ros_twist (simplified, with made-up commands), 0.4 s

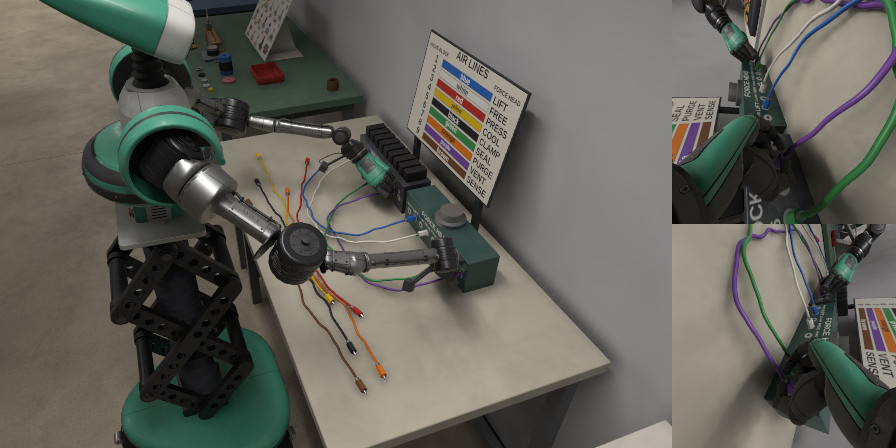R 619 -329 41, 54 -6 -84, 0 100 -7, 3, tips 18 33 107, 18 60 107, 7 42 70, -10 40 61, -21 40 56. L 623 67 41, 56 3 -83, -7 100 -1, 5, tips 17 -32 106, 18 -61 107, 7 -44 70, -10 -41 62, -22 -41 55. Base. Camera 7 -1169 982, 27 74 -61, 94 -35 0

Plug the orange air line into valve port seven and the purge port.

right_twist: {linear: {x: -0.062, y: -0.006, z: 0.054}, angular: {x: 0.08, y: -0.15, z: -0.17}}
right_gripper: {position: 0.012}
right_thumb: {thumb_x: 0.000, thumb_y: -0.001, thumb_z: -0.004}
right_index: {index_x: 0.000, index_y: 0.002, index_z: -0.001}
right_middle: {middle_x: 0.000, middle_y: 0.002, middle_z: 0.009}
right_ring: {ring_x: 0.000, ring_y: -0.001, ring_z: 0.006}
right_little: {little_x: 0.000, little_y: 0.000, little_z: 0.003}
left_twist: {linear: {x: -0.032, y: 0.000, z: 0.036}, angular: {x: 0.01, y: -0.01, z: 0.06}}
left_gripper: {position: 0.011}
left_thumb: {thumb_x: 0.000, thumb_y: 0.000, thumb_z: 0.000}
left_index: {index_x: 0.000, index_y: 0.000, index_z: 0.000}
left_middle: {middle_x: -0.002, middle_y: 0.000, middle_z: 0.010}
left_ring: {ring_x: 0.000, ring_y: 0.002, ring_z: 0.004}
left_little: {little_x: 0.000, little_y: 0.000, little_z: 0.003}
cmd_vel: {linear: {x: 0.000, y: 0.000}, angular: {z: 0.000}}
